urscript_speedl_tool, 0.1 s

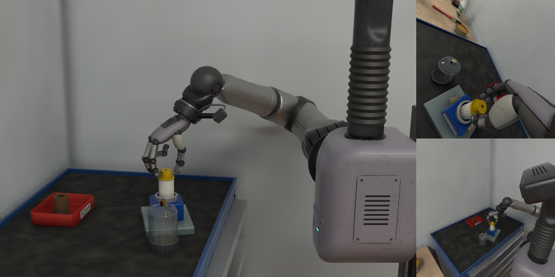R -86 410 1300, 2 100 1, -94 2 -34, 32, tips 12 17 104, 20 61 106, 5 61 105, -9 34 56. Base. Camera 532, 0 25 97, 100 0 0

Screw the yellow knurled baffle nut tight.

speedl(in_tool([0.000, 0.000, 0.000, 0.02, 0.02, -2.08]), a=5)
rq_move(154)
set_thumb([0.000, 0.000, 0.000])
set_index([0.000, 0.000, 0.000])
set_middle([0.000, 0.000, 0.000])
set_ring([0.000, 0.000, 0.000])
set_base([0.000, 0.000, 0.00])
